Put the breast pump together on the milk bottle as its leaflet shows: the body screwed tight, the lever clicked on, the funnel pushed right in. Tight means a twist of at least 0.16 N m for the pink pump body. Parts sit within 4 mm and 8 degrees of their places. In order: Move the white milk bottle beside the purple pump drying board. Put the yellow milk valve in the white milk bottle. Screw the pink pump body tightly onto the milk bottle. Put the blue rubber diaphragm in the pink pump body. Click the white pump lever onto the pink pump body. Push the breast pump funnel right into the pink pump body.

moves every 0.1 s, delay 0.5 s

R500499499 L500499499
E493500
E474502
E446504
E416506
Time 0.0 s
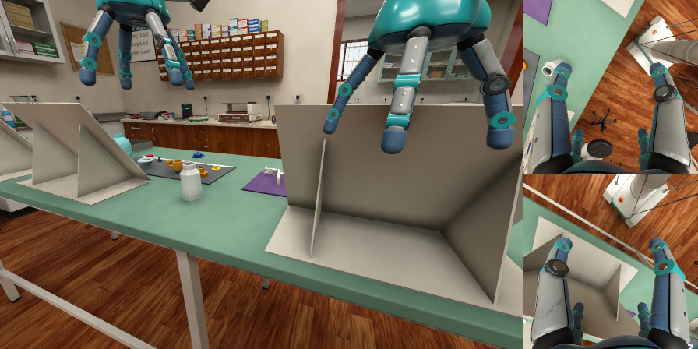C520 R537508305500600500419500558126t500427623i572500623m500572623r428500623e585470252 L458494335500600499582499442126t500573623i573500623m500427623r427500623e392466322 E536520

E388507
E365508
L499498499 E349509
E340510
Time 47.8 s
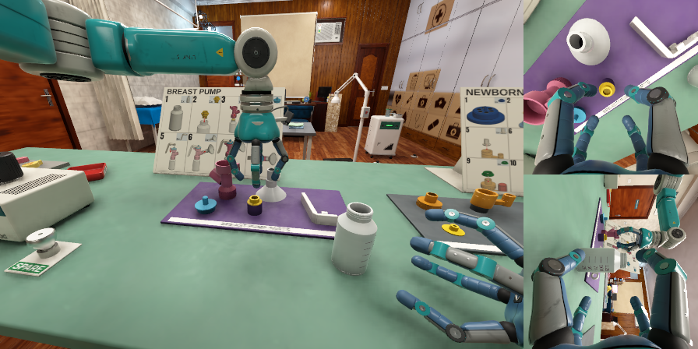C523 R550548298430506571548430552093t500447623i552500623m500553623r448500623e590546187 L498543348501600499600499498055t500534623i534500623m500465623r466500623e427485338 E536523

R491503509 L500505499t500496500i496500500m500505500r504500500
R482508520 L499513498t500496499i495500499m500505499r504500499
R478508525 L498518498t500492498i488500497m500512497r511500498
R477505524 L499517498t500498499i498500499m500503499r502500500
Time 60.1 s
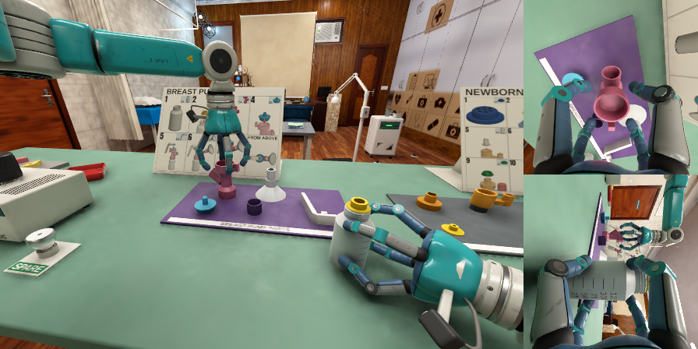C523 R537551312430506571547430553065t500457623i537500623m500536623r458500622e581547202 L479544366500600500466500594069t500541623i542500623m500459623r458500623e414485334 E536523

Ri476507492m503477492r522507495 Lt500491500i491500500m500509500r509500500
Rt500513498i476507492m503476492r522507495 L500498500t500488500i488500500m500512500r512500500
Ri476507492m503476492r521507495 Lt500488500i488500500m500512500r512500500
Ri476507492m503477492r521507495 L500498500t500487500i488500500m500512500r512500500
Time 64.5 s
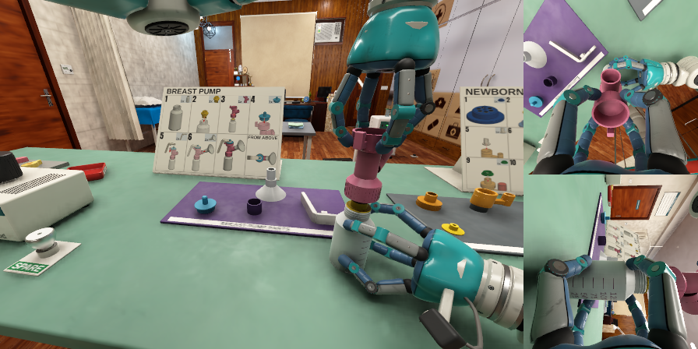C523 R537551312430506571547430553065t500457623i536500623m500536623r458500622e581547202 L536515314501600499600499492042t500526623i527500623m500471623r471500623e467470335 E536523

Ri476507492m505476492r520508496 L499503499i479497491m497525489r524497490
Ri476507492m505476492r520508496 L499503499i479497491m497525488r524497489
Ri475507492m505476492r520508496 L499503499i479497491m497525488r524497489
Ri475507492m505476492r520508496 L500504499i479497491m497525489r524497489
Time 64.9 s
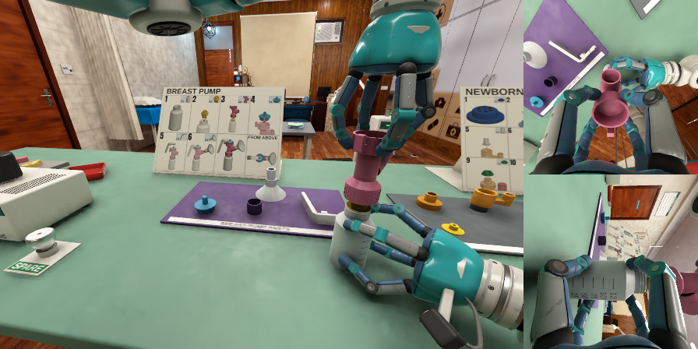C523 R537551312430506571547430553065t500457623i536500623m500536623r458500622e581547202 L536516314499600499600501491042t500526623i527500623m500471623r471500623e468471334 E536523

Ri476507492m505476492r520508496 L500503500i479497491m497525489r524497489
Ri476507492m505476492r520508495 L500501500i480497491m497525489r523497490
Ri476507492m505477492r520508495 Li480497491m497525489r523497490
Ri476507492m505477492r520508496 Li480497491m497525489r523497490
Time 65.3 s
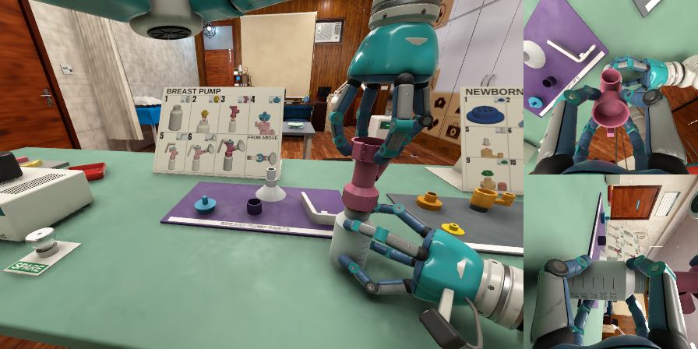C523 R537551312430506571547430553065t500457623i536500623m500536623r458500622e581547202 L536519314499600499600501492042t500526623i527500623m500471623r471500623e468472334 E536523

Ri476507492m505476492r520508496 Li480497491m497525489r523497489
Ri476507492m505476492r520508496 L500499500500504500500i480497491m497525489r523497489
Ri476507492m505476492r520508496 L500499500500521500500i480497491m497525489r524497489
Ri475507492m505477492r520508496 L499499499500538500500i480497491m497525489r524497490
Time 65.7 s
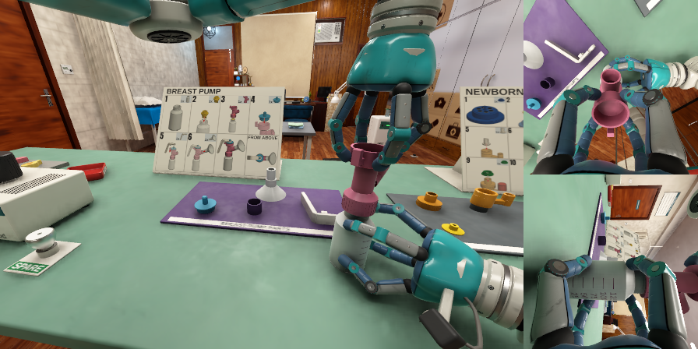C523 R537551312430506571547430553065t500457623i536500623m500536623r458500622e581547202 L536520314499600499600501492042t500526623i527500623m500471623r471500623e468473334 E536523

Ri475507492m505476492r520508496 L499500499499545500500i480497491m497525489r524497490
Ri476507492m505476492r520508496 L500500500499545500500i480497491m497525489r524497489
Ri476507492m505476492r520508496 L500500500499545500500i480497491m497525489r524497490
Ri476507492m505477492r520508496 L499499500499546500500i480497492m497525489r524497490
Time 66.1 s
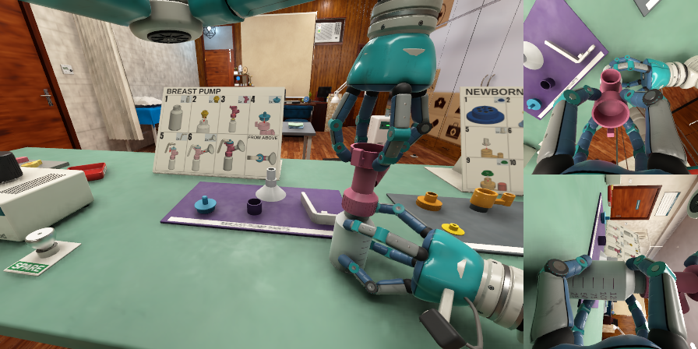C523 R537551312430506571547430553065t500457623i536500623m500536623r458500622e581547202 L536520314499600499599501489042t500526623i526500622m500471623r471500623e468473334 E536523

Ri475507492m505477493r520508496 L499499500499546500500t500486494i481497492m497525489r524497490
Ri476507492m505476492r520508496 L500500500500545500500i481497492m497525489r524497490
Ri476507492m505476492r520508496 L500500500500546500500i481497492m496525489r524497490
Ri475507492m505477493r520508496 L499500500499546500500i481497492m496524489r524497490
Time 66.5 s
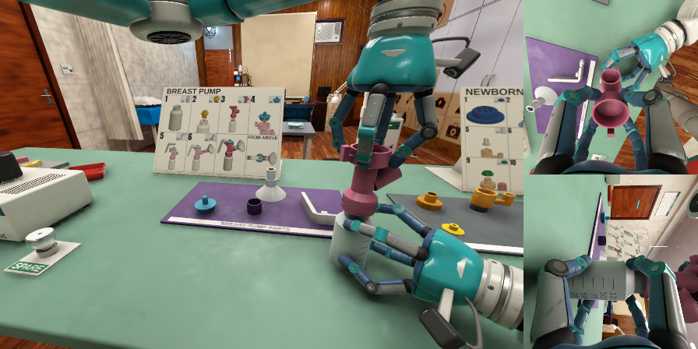C523 R537551312430506571547430553065t500457623i536500623m500536623r458500622e581547202 L536521314499600499574500433042t500526623i526500622m500471623r471500623e468473334 E536523

Ri475507492m505477493r520508496 L499500501499546500500i481497492m496525489r524497490
Ri476507492m505477492r520508496 L500499501499545500500i481497492m496524490r524497490
Ri476507492m505476492r520508496 L500500500499545500500i481497492m496524490r524497490
Ri476507492m505477492r520508496 L500500500499546500500i481497492m496524490r524497490
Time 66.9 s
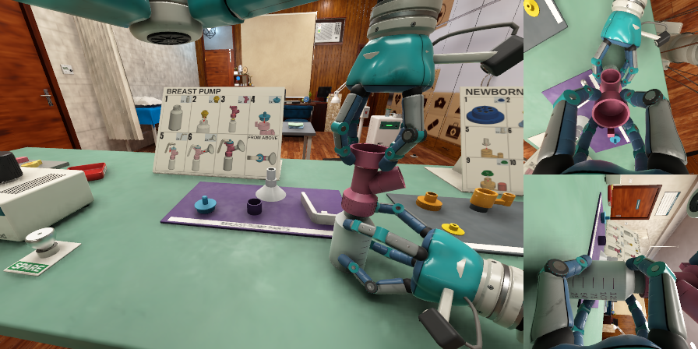C523 R537551312430506571548430553065t500457623i536500623m500536623r458500622e581547202 L536521314498600499514500401042t500526623i526500622m500471623r471500623e468473334 E536523

Ri476507492m505476492r520508496 L500499500500546500500i481497492m496524490r524497490
Ri475507492m505477492r520508496 L500499500500546500500i481497492m496524489r524497489
Ri476507492m505477492r520508496 L500500500499546500500i481497492m496524489r524497489
Ri476507492m505477492r520508496 L500500500499545500500i481497492m496524489r524497489
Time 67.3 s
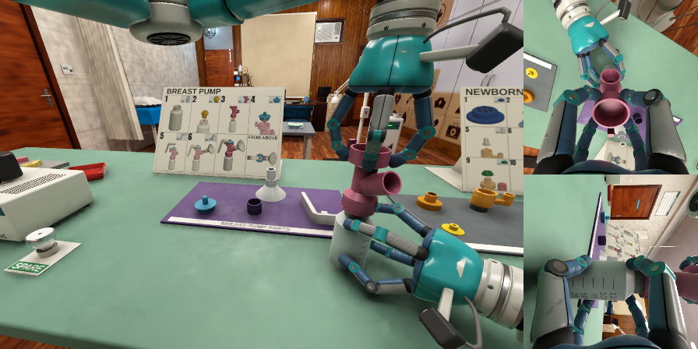C523 R537551312430506571548430553065t500457623i536500623m500536623r458500622e581547203 L536521314498600500447499415042t500527623i526500622m500471623r471500623e468474335 E536523

Ri476507492m505477492r520508496 L500499501499532500500i481497492m496524490r523497490
Ri476507492m506477492r520508496 L500499500500513500500i481497492m496524490r523497490
Ri476507492m506477493r520508496 Li481497492m496524490r523497490
Ri476507492m506477492r520508496 L500499500500500500500i481497492m496524490r523497490
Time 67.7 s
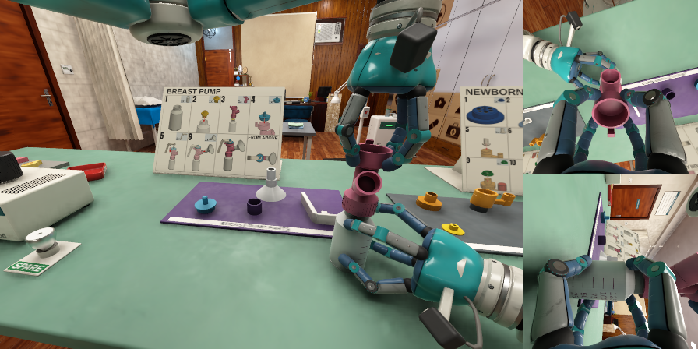C523 R537551312430506571548430553065t500457623i536500623m500536623r458500622e581547202 L536521313498600500405498469042t500527623i526500622m500471623r471500623e468474335 E536523

Ri476507492m506477492r520508496 Li481497492m496524489r523497490
Ri476507492m506477493r520508496 Lt500487495i483497493m498522491r521498491
Ri476507492m506477493r520508496 Lt500494498i492499497m498511497r510499497
Ri476507492m506477493r520508496 Lt500501500i501500500m500500501r499500500
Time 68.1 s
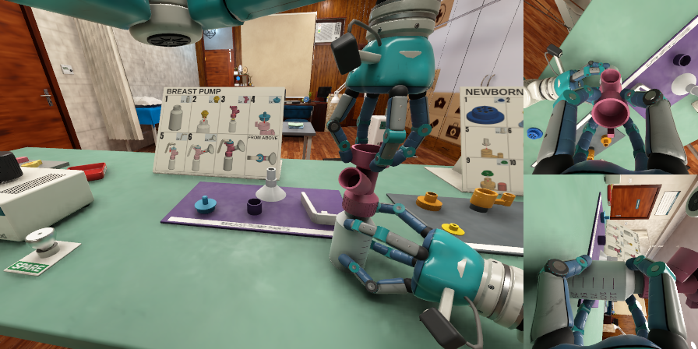C523 R537551312430506571548430553065t500457623i536500623m500536623r458500622e581547202 L536521313498600500401498515042t500527623i527500622m500471623r471500622e468474335 E536523

Ri476507492m506477492r520508496 Lt500502500i501500500m500498500r498500500
Ri476507492m506477492r520508496 Lt500503500i502500500m500497500r497500500
Ri476507492m506477492r520508496 Lt500503500i503500500m500496500r497500500
Ri476507492m506476492r520508496 L500499500500499500500t500510500i510500500m500491500r491500500
Ri477507492m506476492r520508496 L500499500500484500500t500517500i520500500m500484500r483500501
Ri477507493m506476492r520508496 L500498499501462500500t500517500i520500500m500484500r484500501
Ri477507492m506477492r520508496 L500498499501449500500t500512500i513500500
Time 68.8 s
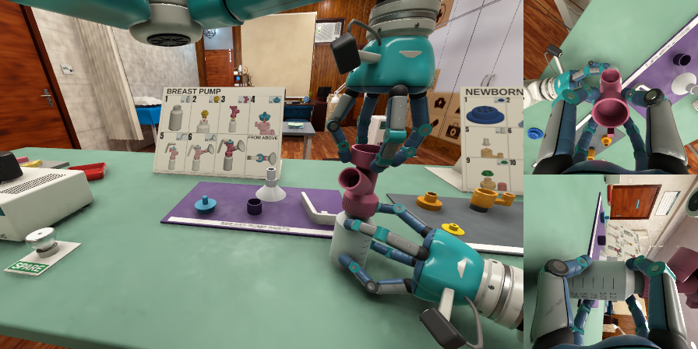C523 R537551312430506571548430553065t500457623i536500623m500536623r458500622e581547202 L536521313498600500401498515046t500529623i529500623m500470624r469500623e468474335 E536523

Ri476507492m506477492r520508496 L500498499501446500500i505500500
Ri476507492m506476492r520508496 L499499499501446500500
Ri477507492m506476492r520508496 L499498499501446500500
Ri477507492m506476492r520508496 L499498500500446500500
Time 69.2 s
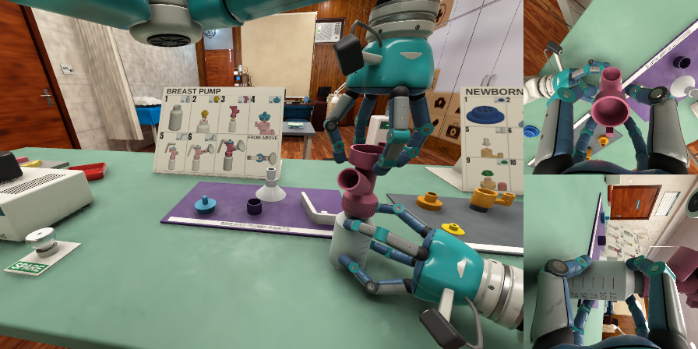C523 R537551312430506571548430553065t500457623i536500623m500536623r458500622e581547202 L536521314498600500400498505064t500538623i538500623m500461623r461500623e468474335 E536523

Ri477507492m506477492r520508496 L499498500500446500500
Ri477507492m506477492r520508496 L500498499501446500500
Ri477507492m506477492r520508496 L500498499501446500500
Ri477507492m506476492r520508496 L500499499501446500500
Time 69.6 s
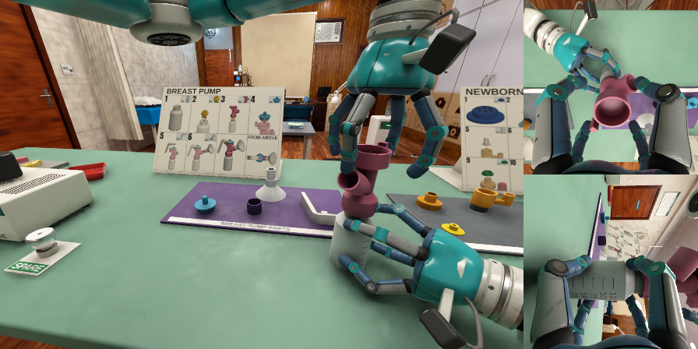C523 R537551312430506571547430553065t500457623i536500623m500536623r458500622e581547202 L536521314498600500427498432086t500550623i550500623m500451623r451500624e468474334 E536523

Rt500513497i477507492m506476492r520508496 L499499500501446500500
Ri477507492m506476492r520508496 L499498500501446500500
Ri477507492m506477492r520508496 L500498500501446500500
Ri477507493m506477492r520508496 L500498500501446500500
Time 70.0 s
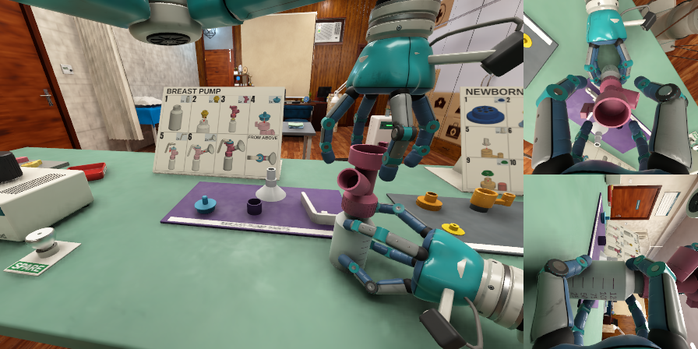C523 R537551312430506571547430553065t500457623i536500623m500536623r458500622e581547202 L536521314498600499501499400087t500550623i550500623m500450623r451500624e468473334 E536523

Ri477507493m506477492r520508496 L500498499500446500500
Ri477507493m506476492r520508496 L500498499500446500500
Ri477507493m506476492r520508496 L500498500501446500500
Ri477507493m506477492r520508496 L500498500501446501500
